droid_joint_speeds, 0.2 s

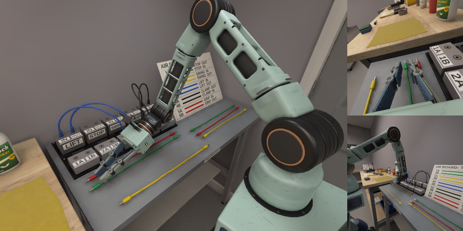R joints 20 52 16 115 72 55 19, 464 205 42, 5 90 -44, 100 -6 0, 20. Torso joints 369. Base. Camera 42 395 518, 53 -67 -52, -77 -64 4

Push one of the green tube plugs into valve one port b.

[-0.06, 0.15, 0.03, -0.08, 0.03, -0.06, -0.07, 0.85, 0.000, 0.000, 0.000, 0.00]
